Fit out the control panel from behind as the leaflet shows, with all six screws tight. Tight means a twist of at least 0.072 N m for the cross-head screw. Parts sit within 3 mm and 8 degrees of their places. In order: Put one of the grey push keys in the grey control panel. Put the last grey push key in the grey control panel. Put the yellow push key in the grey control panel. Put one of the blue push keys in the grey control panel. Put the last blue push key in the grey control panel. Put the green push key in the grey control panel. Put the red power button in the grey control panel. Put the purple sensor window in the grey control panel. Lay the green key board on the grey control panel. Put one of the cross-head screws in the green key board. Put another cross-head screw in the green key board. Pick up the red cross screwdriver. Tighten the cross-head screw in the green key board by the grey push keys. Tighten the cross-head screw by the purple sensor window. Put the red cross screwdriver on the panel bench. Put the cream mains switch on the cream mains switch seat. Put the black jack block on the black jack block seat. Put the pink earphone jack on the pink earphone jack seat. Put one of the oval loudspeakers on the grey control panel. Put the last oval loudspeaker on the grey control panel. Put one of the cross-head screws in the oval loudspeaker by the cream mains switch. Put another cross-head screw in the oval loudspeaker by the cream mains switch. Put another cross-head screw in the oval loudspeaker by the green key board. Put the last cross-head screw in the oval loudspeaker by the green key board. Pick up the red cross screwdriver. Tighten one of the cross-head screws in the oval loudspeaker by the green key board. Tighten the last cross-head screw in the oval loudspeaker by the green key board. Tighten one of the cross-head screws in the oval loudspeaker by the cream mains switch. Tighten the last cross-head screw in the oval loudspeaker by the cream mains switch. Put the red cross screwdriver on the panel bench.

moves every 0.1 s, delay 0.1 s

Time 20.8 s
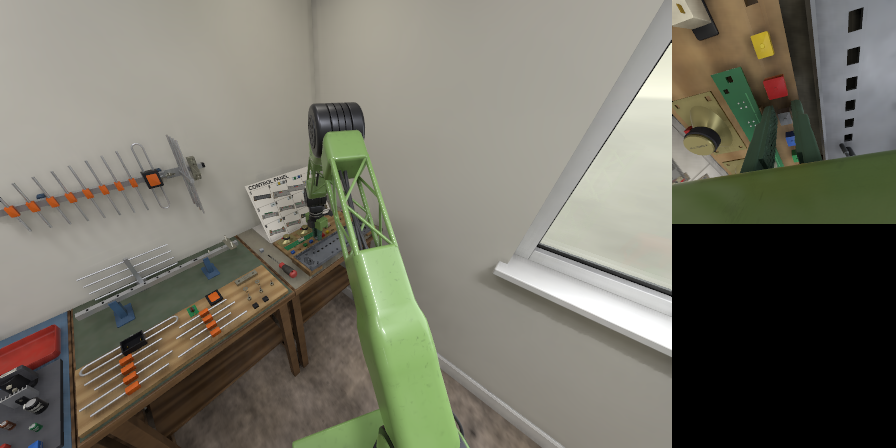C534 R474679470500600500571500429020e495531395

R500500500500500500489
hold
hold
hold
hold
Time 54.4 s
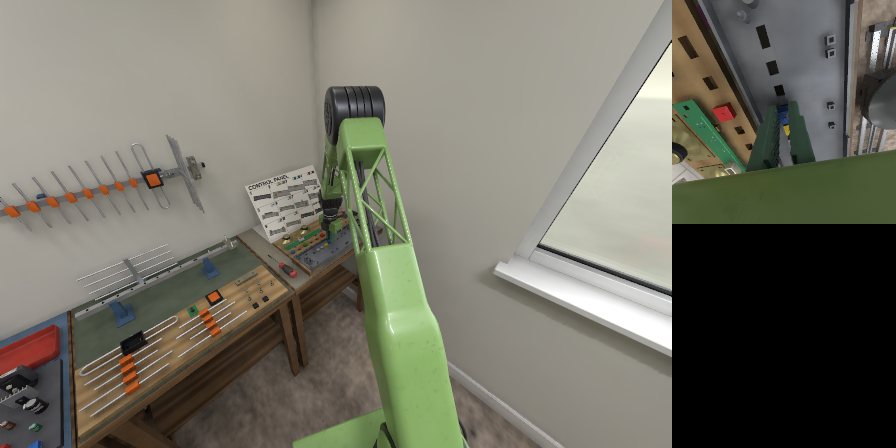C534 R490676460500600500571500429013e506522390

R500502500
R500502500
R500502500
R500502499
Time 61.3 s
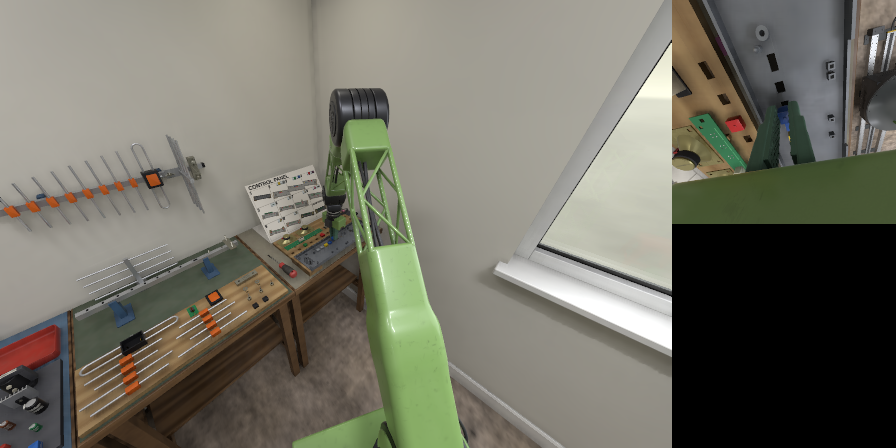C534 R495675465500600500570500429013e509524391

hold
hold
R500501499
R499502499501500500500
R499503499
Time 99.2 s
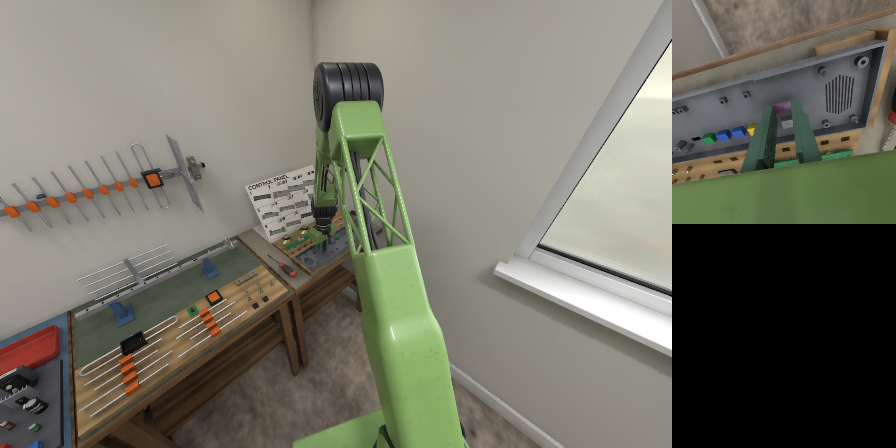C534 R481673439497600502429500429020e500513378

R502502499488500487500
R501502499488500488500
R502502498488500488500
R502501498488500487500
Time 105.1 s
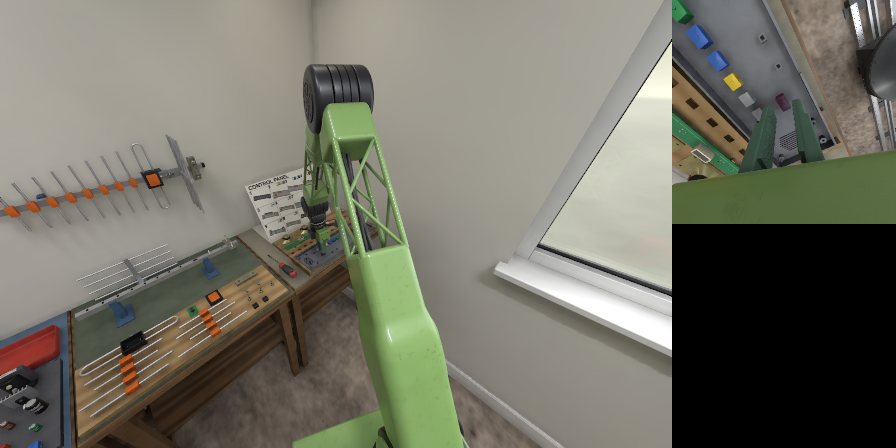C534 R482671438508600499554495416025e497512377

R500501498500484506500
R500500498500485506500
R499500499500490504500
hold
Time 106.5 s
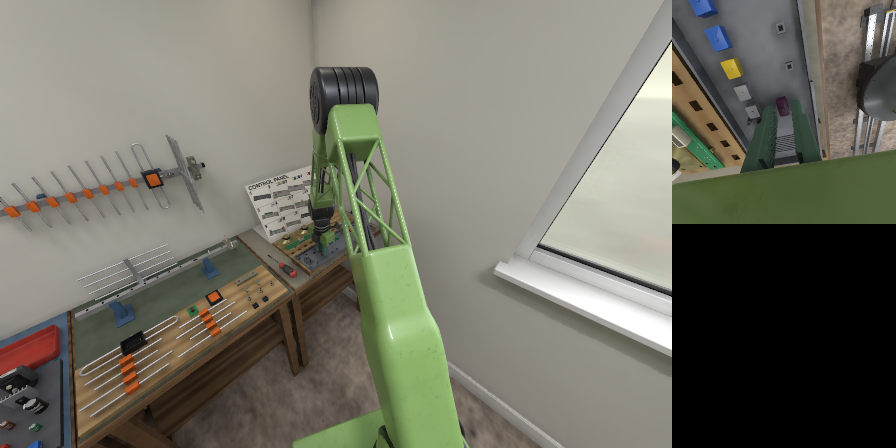C534 R481675438500600500570500429020e499514379

hold
hold
hold
R500500500500500500488
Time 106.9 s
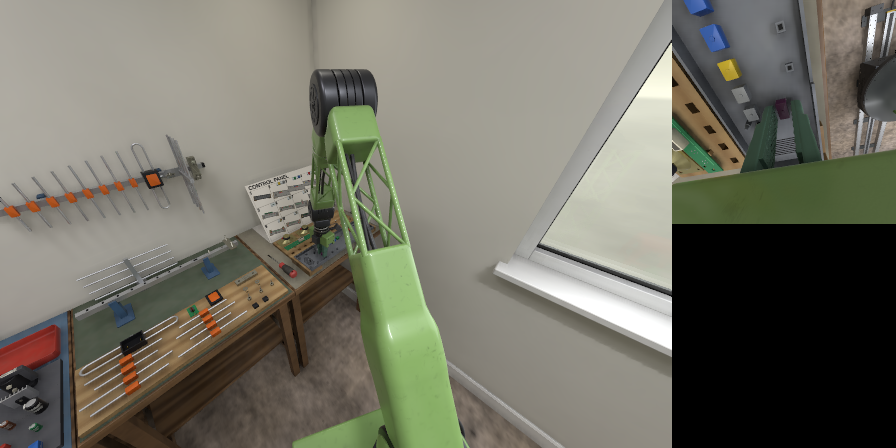C534 R481676438500600500570500429020e499515380

hold
hold
hold
hold
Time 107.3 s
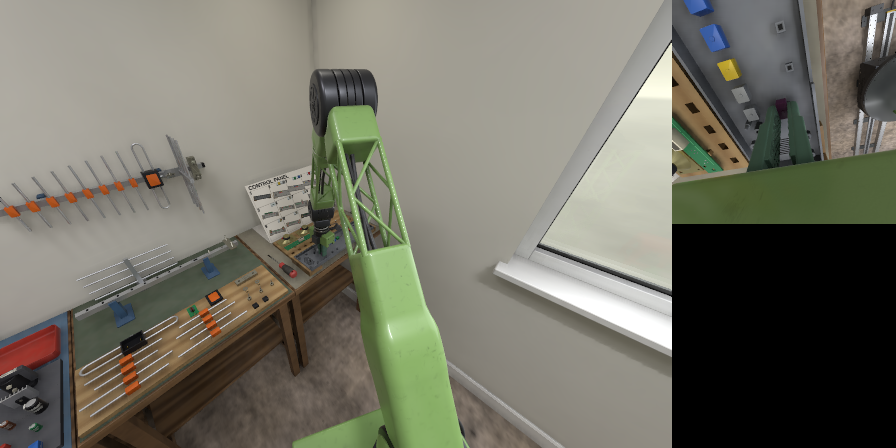C534 R481676438500600500570500429011e499515380

R500500500500500500496
hold
hold
R500495500
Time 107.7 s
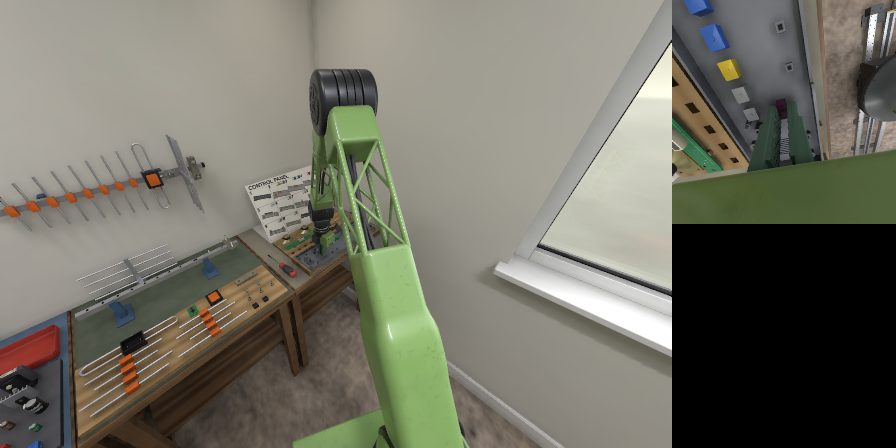C534 R481676438500600500570500429011e499515380

R500491501
R501488503
R504489508
R512493519
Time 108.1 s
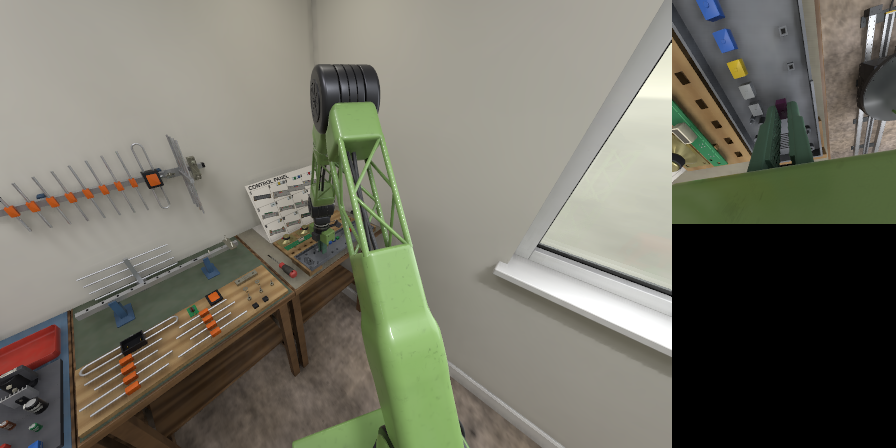C534 R482672440500600500570500429011e500512378

R519498531
R522500536
R521499535
R521499535
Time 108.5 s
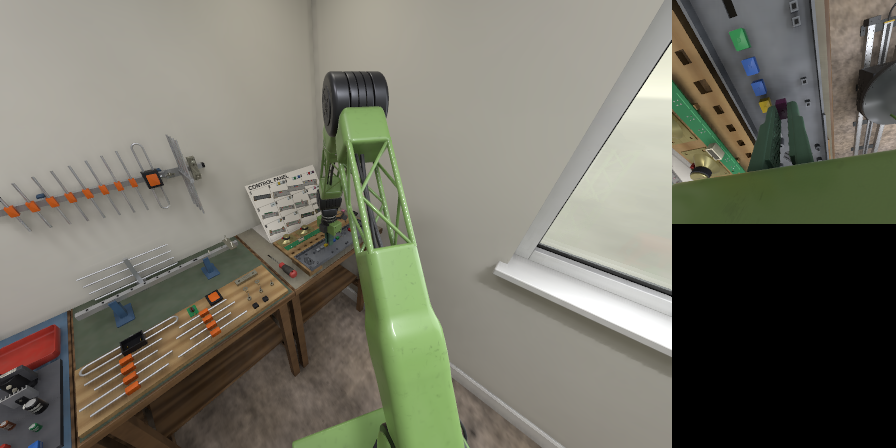C534 R491671454500600500570500429011e507517384

R522500536
R521499536
R519500534
R512505522500499499500
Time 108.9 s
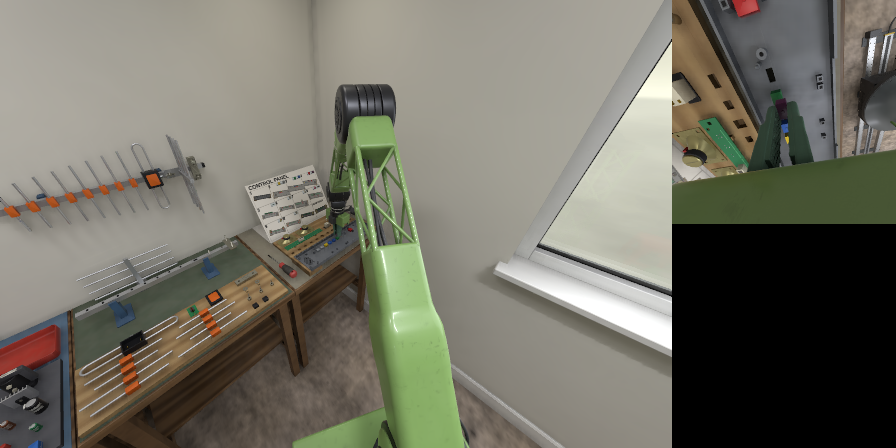C534 R500671470500600500570500429011e513523392

R506508510
R502509504
R502509503
R501505502
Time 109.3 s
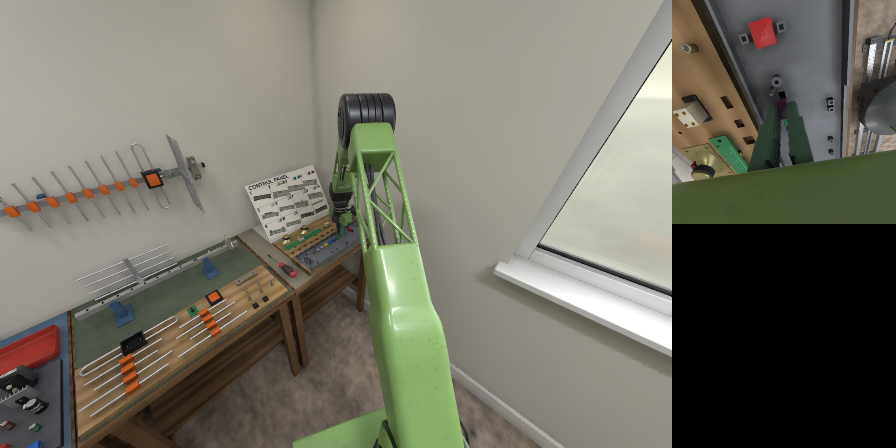C534 R502675473500600500571500430011e514527395

hold
hold
hold
R500501500
R501502499500501501500
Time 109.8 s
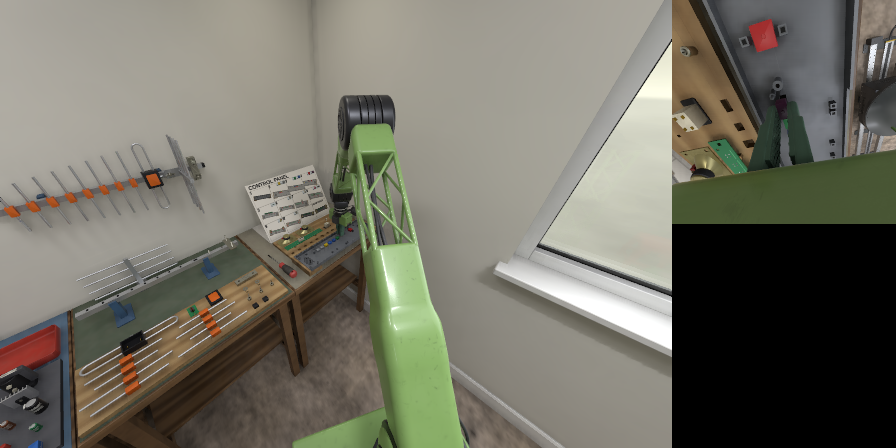C534 R502675473500600500571500430011e514527395

R501503499
R500503500
R499503501
R500502500
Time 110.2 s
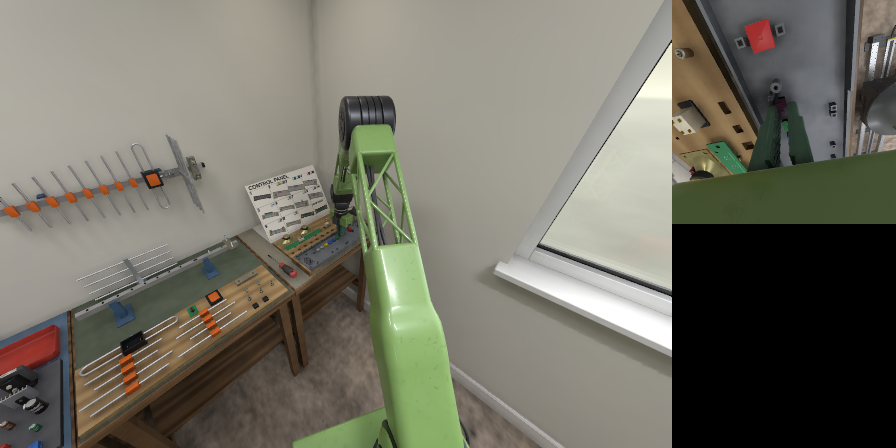C534 R503676473500600500570500429011e514527396

R500502500
R500502500
R500502500
R500502500
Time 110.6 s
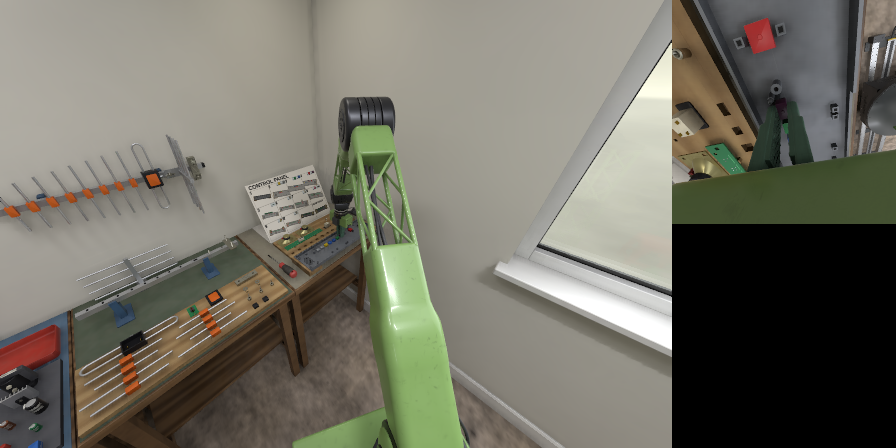C534 R503677473500600500570500429011e514528396

hold
R500502500
R500502500
hold
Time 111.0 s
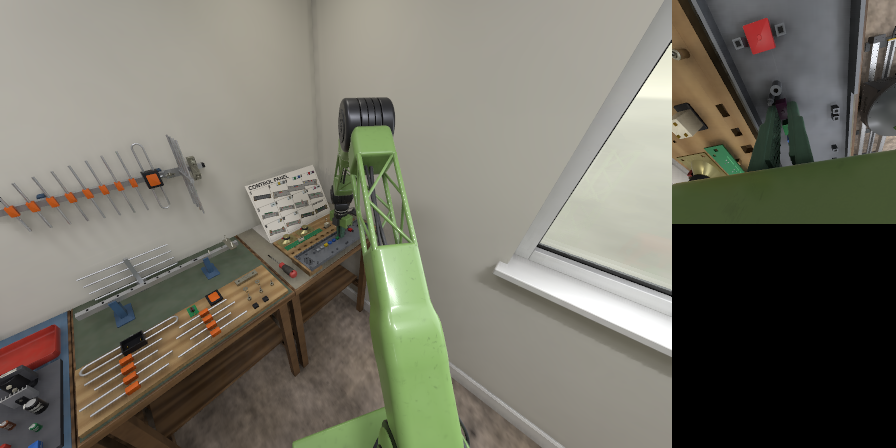C534 R503678473500600500570500429011e514528397

R500500500
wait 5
R500499500500500500514
R500499500500500500507
hold
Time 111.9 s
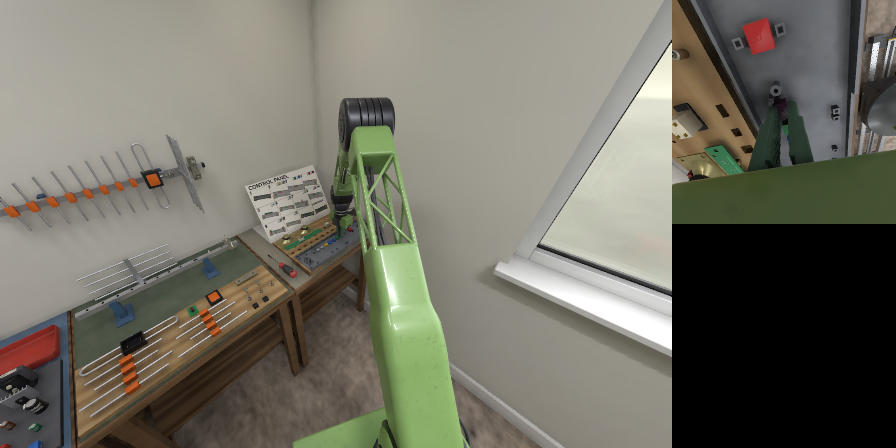C534 R503677473500600500570500429018e514528396

hold
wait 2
R500494500
R499488500
R495482499
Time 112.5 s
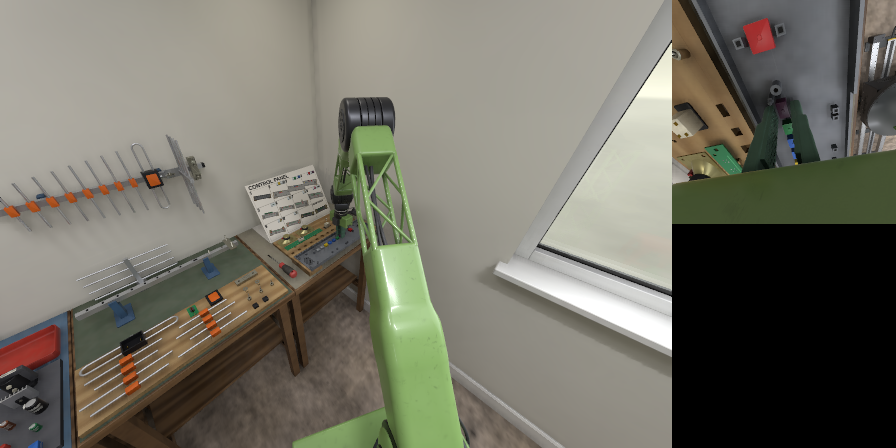C534 R503677473500600500570500429018e514528396

R489481497
R474486494
R459495493500500500505
R452500492
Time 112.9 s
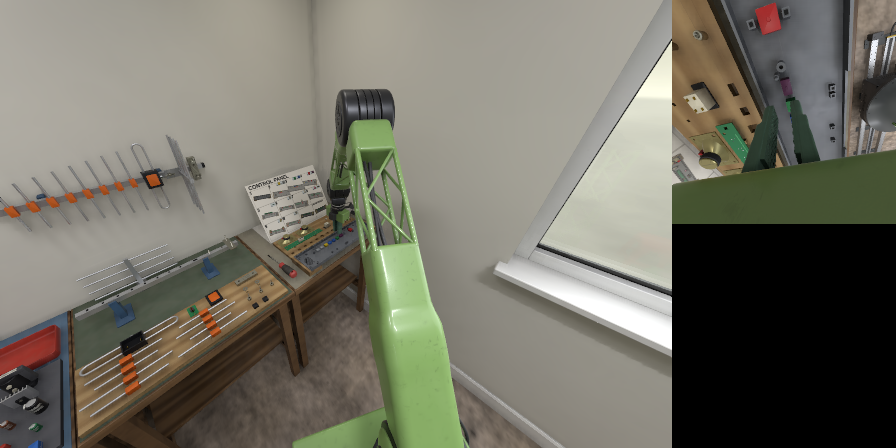C534 R496669472499600500570500429018e511524392

R452500491
R452499491500500500497
R451500491
R451499491
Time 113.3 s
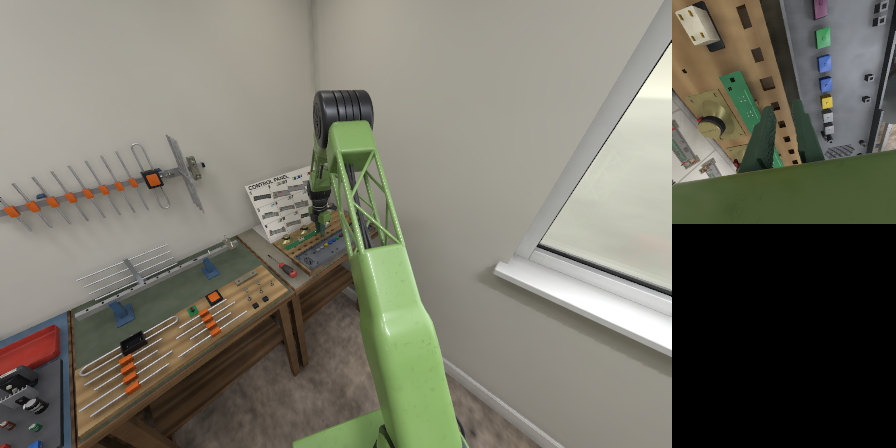C534 R472669467500600500570500429020e494524388

R454501493
R467507495
R480512497
R491509499500499500504
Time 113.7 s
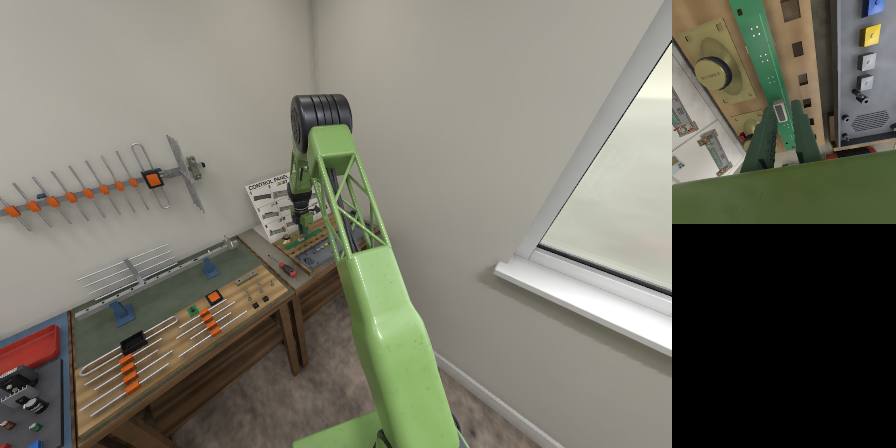C534 R455671465500600500570500429020e485527388

hold
hold
R500500500500500501497
hold
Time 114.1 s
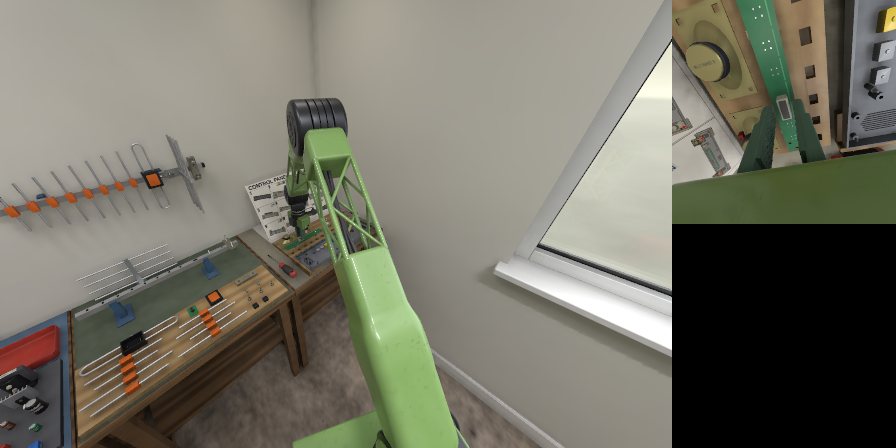C534 R454672465500600500571500430024e484528388

hold
hold
R500503500
R500505500
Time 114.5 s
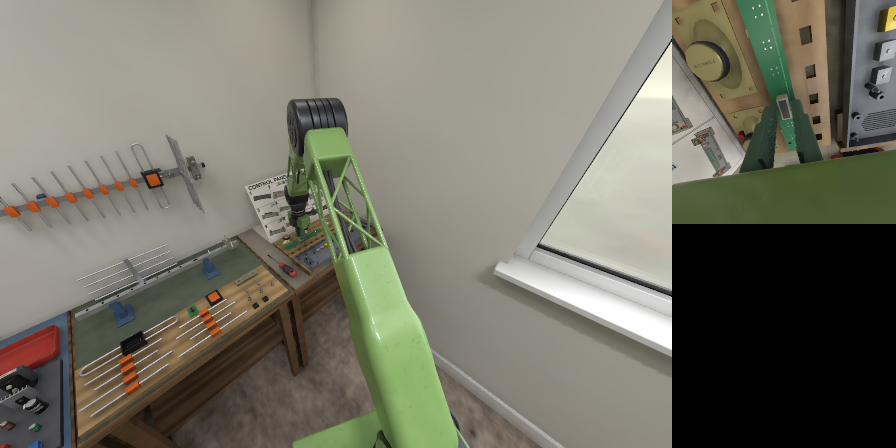C534 R454673465500600500571500430021e484528388

R501506500500501499500
R501506500
R500506500
R500505500
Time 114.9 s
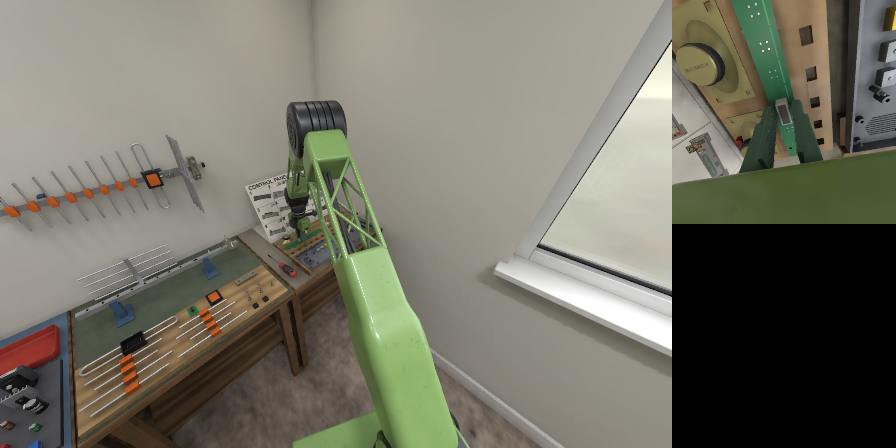C534 R454676464500600500570500429021e484530389

R500503500
hold
hold
hold
R500500500500500500487
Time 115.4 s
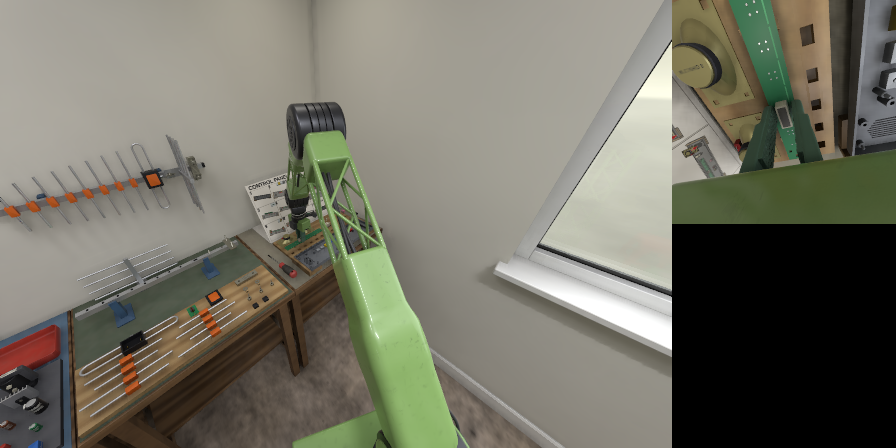C534 R454677464500600500570500429021e484530390

hold
hold
hold
hold
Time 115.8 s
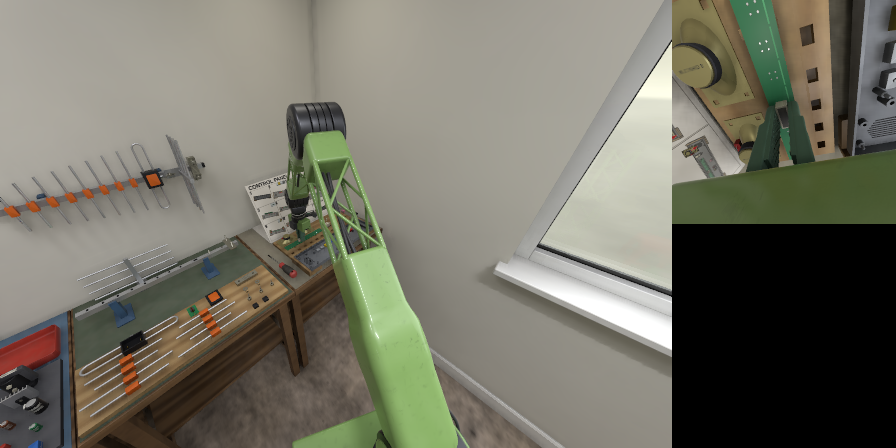C534 R454677464500600500570500429012e484530390

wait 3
R500497500
R500494500
R500492500
R500493500
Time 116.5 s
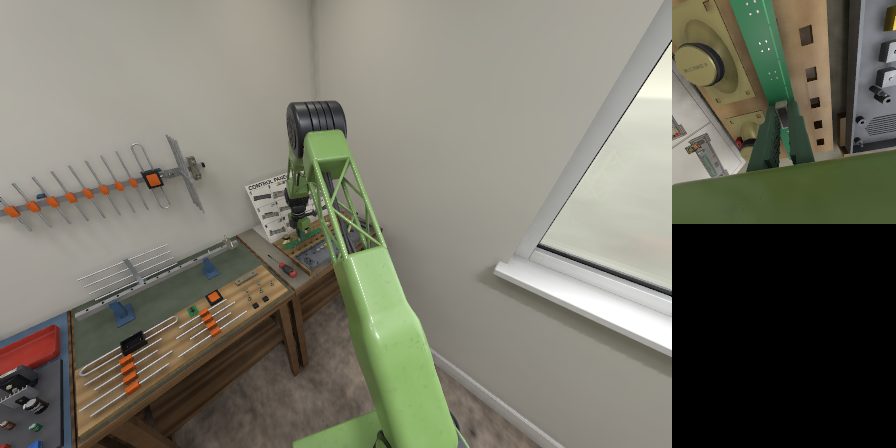C534 R454674465500600500570500429012e484529389

R501491499
R503489497
R504487496
R505488497
